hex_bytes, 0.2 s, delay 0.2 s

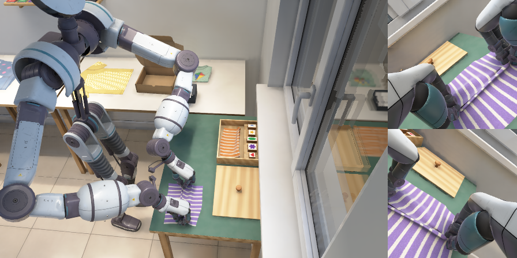R -122 1249 685, 0 100 -1, 100 0 -9, 0, tips 19 45 154, 30 60 154, 4 58 153. L -105 1248 863, 1 100 1, -96 0 28, 0, tips 22 -47 151, 30 -55 152, 7 -58 153. Camera 1270, -4 71 71, 100 5 0

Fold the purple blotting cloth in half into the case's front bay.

7FF7F87AA800800800FED8008008008008008008008008007FC7FA797800800800FFF800800800800800800800800800
